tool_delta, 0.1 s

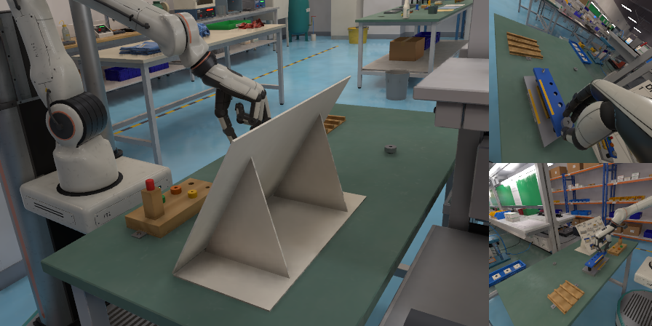R -27 365 1072, -1 100 0, 99 1 13, 19, tips 20 43 176, 34 84 178, 9 83 177, -14 57 86, -30 57 77. Base. Camera 465, -3 37 93, 100 7 0

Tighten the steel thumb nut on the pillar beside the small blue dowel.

R500501499499499514485t504525492i498488496m499489495r499501497l500501498
